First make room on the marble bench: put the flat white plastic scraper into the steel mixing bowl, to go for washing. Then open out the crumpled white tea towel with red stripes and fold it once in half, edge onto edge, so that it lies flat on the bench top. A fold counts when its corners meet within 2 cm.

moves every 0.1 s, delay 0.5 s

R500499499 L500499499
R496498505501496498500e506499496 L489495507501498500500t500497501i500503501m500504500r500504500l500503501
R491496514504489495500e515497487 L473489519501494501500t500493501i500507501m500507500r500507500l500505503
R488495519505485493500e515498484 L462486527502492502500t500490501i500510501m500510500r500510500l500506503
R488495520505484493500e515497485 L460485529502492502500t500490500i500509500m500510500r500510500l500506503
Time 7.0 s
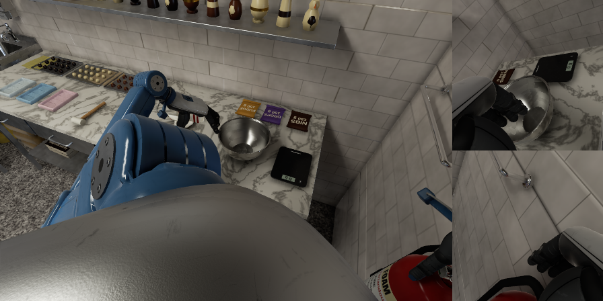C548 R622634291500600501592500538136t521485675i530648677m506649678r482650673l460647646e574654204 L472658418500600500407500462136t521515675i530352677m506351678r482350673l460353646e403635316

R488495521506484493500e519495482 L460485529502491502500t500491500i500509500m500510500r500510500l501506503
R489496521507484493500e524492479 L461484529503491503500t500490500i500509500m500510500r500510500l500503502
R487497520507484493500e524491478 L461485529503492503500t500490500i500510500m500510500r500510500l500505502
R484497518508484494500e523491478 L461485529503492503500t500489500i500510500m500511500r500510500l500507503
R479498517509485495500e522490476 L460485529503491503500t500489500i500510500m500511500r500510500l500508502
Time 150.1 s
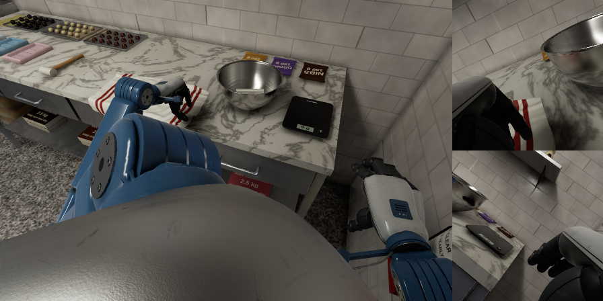C548 R586630330513582556518443580136t521485675i530649677m506649678r482650673l460647646e593649175 L463638432527593524486529405029t521469677i522401678m509438605r486442594l470445585e404640297

L501502500t500499500e531523504
Le532522505
Lt500499500e532521505
Le533519506
Lt499500500e533518507
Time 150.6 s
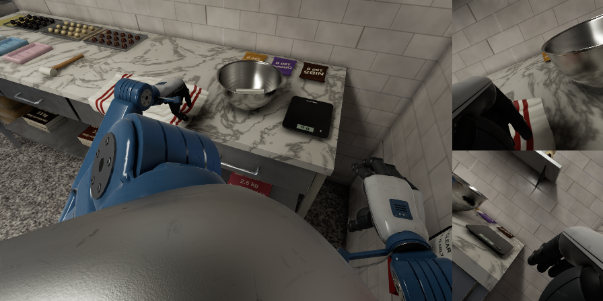C548 R586630330513582556518443580136t521485675i530649677m506649678r482650673l460647646e593649175 L463638432528593525486529405027t522468677i522401678m509438605r486442594l470445585e406641297

Le533517508
Lt499501500e534515509
Le534514510
Le534512510
Le534511511
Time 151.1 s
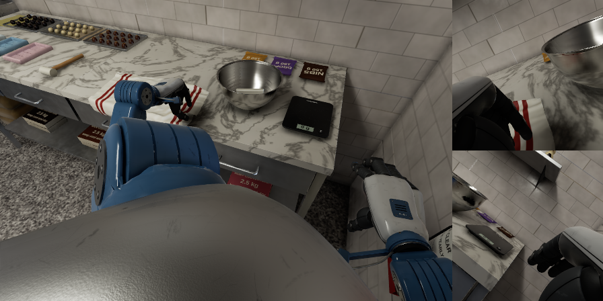C548 R586630330513582556518443580136t521485675i530649677m506649678r482650673l460647646e593649175 L463638432528593525486530406025t522466677i522401678m509438605r486442594l470445585e422652299

Lt499502500e534509512
Lt499502501e534508513
Le534507513
Lt499503501e534506513
Lt498503500e534504513
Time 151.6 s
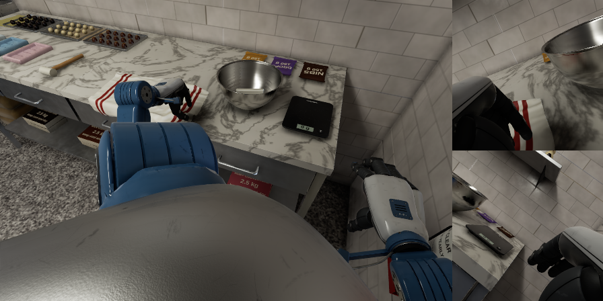C548 R586630330513582556518443580136t521485675i530649677m506649678r482650673l460647646e593649175 L463638432528593525487530406024t522465676i522401678m509438605r486442594l470445585e439660304

Le534503514
Le533502514
Le533500515
Lt498504501e533499515
Le532497515
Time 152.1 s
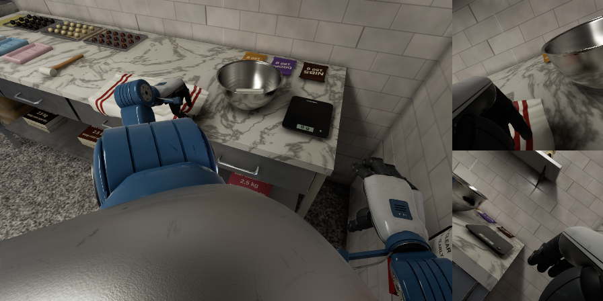C548 R585630330513582556518443580136t521485675i530649677m506649678r482650673l460647646e593649175 L463638432528593526487530406024t522465677i522401678m509438605r486442594l470445585e457664310

L500502499e531496515
Le531495515
L499502499e531494516
Lt499505500e531493516
Le530491516
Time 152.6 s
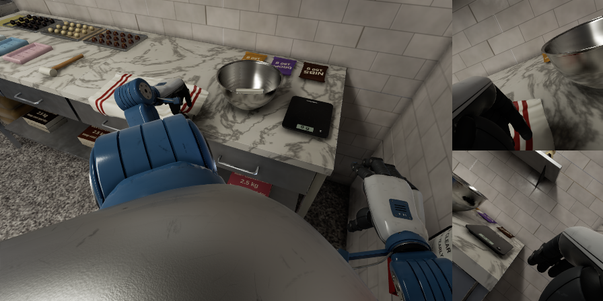C548 R585630330513582556518443580136t521485675i530649677m506649678r482650673l460647646e593649175 L463638432528592526487530406025t521465676i522401678m509438605r486442594l470445585e475665318

Le529490516
Lt498505501e528489516
L499498497501500501500e524490513
L498488492504500501500t498506501e515494506
L495481484508499501500
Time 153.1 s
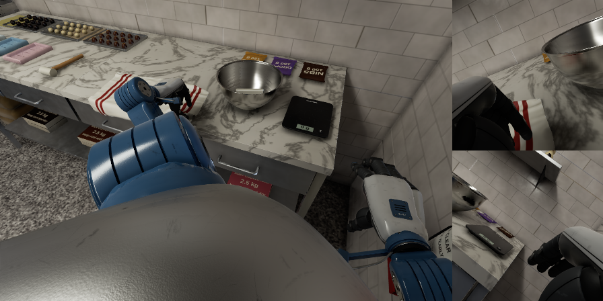C548 R585630330513582556518443580136t521485675i530649677m506649678r482650673l460647646e593649175 L463638432528592526487530406024t521465677i522401678m509438605r486442594l470445585e491662326

L492482472512498501500t501499500
L491491464515498500500t501496499
L491500463517498500500e527506460
L491508467518498500500t501498500e535501462
L492517471517498501500e541495467
